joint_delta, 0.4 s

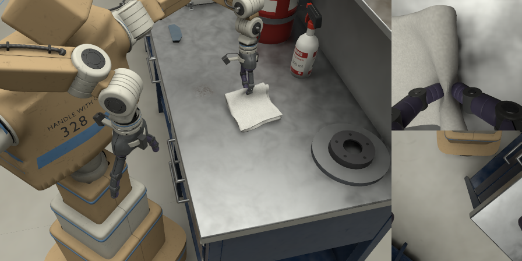R joints 160 0 -131 105 -31 57 111, 316 -85 1159, 0 0 -100, 0 100 0, 126, tips 0 -74 146, 0 74 147. L joints 128 87 -129 105 -78 6 63, 306 512 933, 13 -13 -98, -71 68 -19, 5, tips 0 2 145, 0 -19 146. Torso joints 522. Camera 707 -446 1883, -35 55 -76, 84 54 0

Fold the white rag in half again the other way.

R499499499500500500499500i500500500 L500555516490461472436495t500486492i500523490
